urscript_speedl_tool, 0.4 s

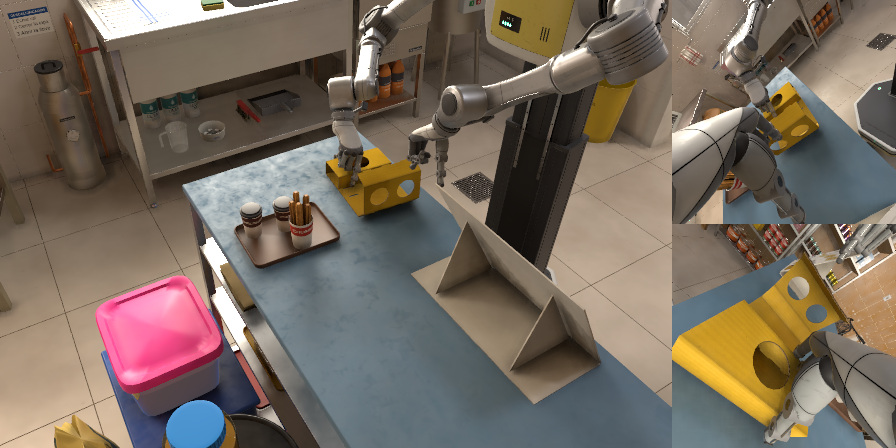R 25 1028 1412, -23 97 -11, 41 -1 -91, 66, tips 9 -6 134, 16 103 136, 7 49 68, -11 46 60. L 220 859 1179, -3 97 -22, 51 -18 -84, 71, tips 9 10 133, 16 -107 136, 7 -47 81, -11 -43 71. Base. Camera 1055, 0 66 75, 100 0 0

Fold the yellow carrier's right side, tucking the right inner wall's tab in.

speedl(in_tool([0.000, 0.000, 0.003, -0.04, 0.00, -0.02]), a=5) # right
rq_move(154) # right
set_thumb([-0.002, -0.068, 0.001]) # right
set_index([-0.004, 0.060, 0.002]) # right
set_middle([0.000, 0.000, 0.000]) # right
set_ring([0.000, 0.000, 0.000]) # right
speedl(in_tool([0.000, 0.000, 0.000, 0.00, 0.00, 0.00]), a=5) # left
rq_move(81) # left
set_thumb([0.000, 0.000, 0.000]) # left
set_index([0.000, 0.000, 0.000]) # left
set_middle([0.000, 0.000, 0.000]) # left
set_ring([0.000, 0.000, 0.000]) # left
set_base([0.000, 0.000, 0.000])
